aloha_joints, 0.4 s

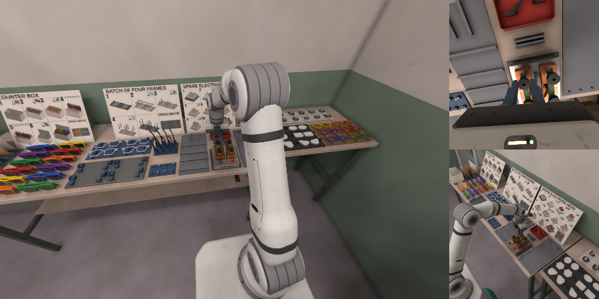R joints -8 27 97 0 56 -166, 597 72 93, 0 0 -100, -12 -99 0, 25. Torso joints 405. Base. Camera 4 136 616, 70 -12 -70, -17 -99 0
[-0.134, 0.467, 1.695, 0.000, 0.982, -2.889, 0.23, 0.405, 0.000, 0.000, 0.000]

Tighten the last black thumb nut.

[-0.133, 0.467, 1.696, 0.002, 0.980, -2.771, 0.18, 0.405, 0.000, 0.000, 0.000]
